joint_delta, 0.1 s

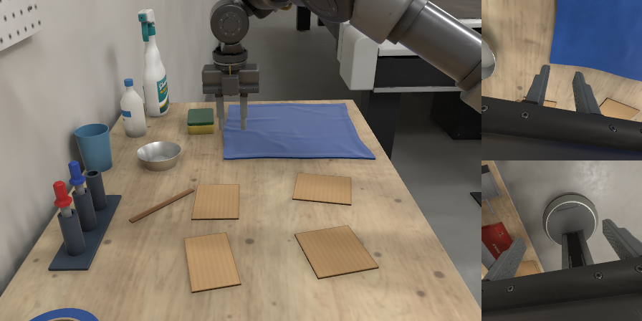R joints 157 -2 -123 109 -30 52 -150, 380 1 183, 0 0 -100, 0 -100 0, 110. L joints -27 128 -6 67 -67 45 84, 403 720 81, 0 0 -100, 0 -100 0, 34. Torso joints 610. Camera -437 686 445, 88 2 -47, 1 -100 -2

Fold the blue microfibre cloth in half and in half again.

R500499500499500500500500 L499499500500501497501500
